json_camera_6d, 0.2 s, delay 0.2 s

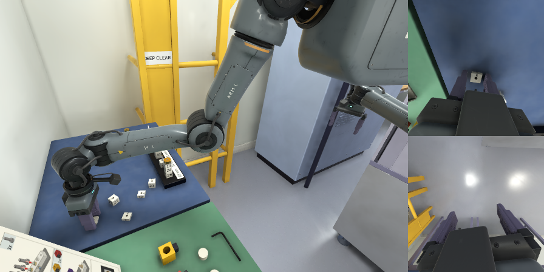R 651 -42 924, -3 87 50, 64 40 -65, 94. L -336 249 596, -3 87 50, -19 -50 85, 40. Base. Camera 538, 3 -87 -50
{"right": {"position": [0.651, -0.042, 0.924], "rotation": [0.765, -0.299, 0.571, 0.644, 0.401, -0.652], "gripper": 0.094}, "left": {"position": [-0.336, 0.249, 0.596], "rotation": [-0.982, 0.067, -0.178, -0.188, -0.496, 0.848], "gripper": 0.040}, "base": [0.000, 0.000, 0.000]}

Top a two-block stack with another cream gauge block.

{"right": {"position": [0.651, -0.042, 0.924], "rotation": [0.765, -0.299, 0.571, 0.644, 0.401, -0.652], "gripper": 0.094}, "left": {"position": [-0.336, 0.249, 0.596], "rotation": [-0.982, 0.067, -0.178, -0.188, -0.496, 0.848], "gripper": 0.001}, "base": [0.000, 0.000, 0.000]}
